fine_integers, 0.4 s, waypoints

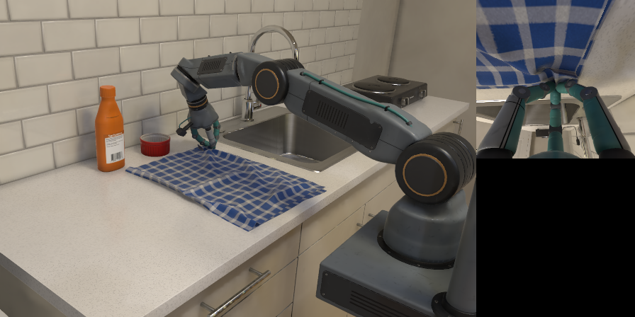R 755 -155 931, 1 -43 -91, 84 -49 23, 1, tips 0 -9 146, 7 6 145, -6 3 145. Camera -139 882 1412, 56 -74 -36, -78 -62 5
75547,-15531,93061,24025,13155,-2851,52,0,-902,14574,698,571,14525,-589,327,14450

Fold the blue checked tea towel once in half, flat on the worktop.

75357,-18612,93073,25142,13766,-58,0,0,-258,14276,-51,16,14077,63,-28,14099
